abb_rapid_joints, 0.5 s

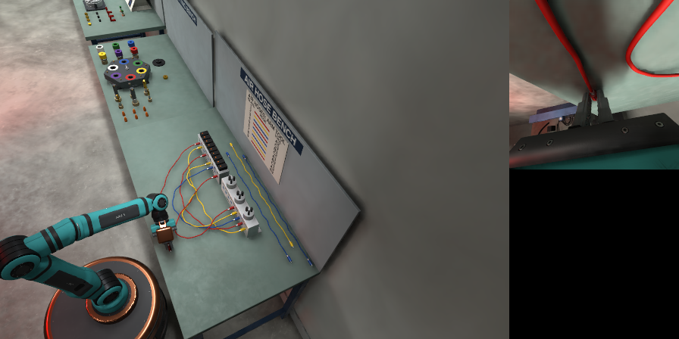R joints -6 -18 133 -39 85 121, 397 -107 19, -17 -65 -74, 97 -26 0, 12. Base. Camera 204 -811 1450, 45 45 -77, 78 -62 9
MoveAbsJ [-5.7,-18.4,132.5,-39.1,84.7,121.1], vmax, fine, tool0;
g_MoveTo 12.2;
Set_base [0.0,0.0,0.0];

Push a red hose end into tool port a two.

MoveAbsJ [-8.5,-18.6,126.2,-41.3,84.1,110.0], vmax, fine, tool0;
g_MoveTo 0.2;
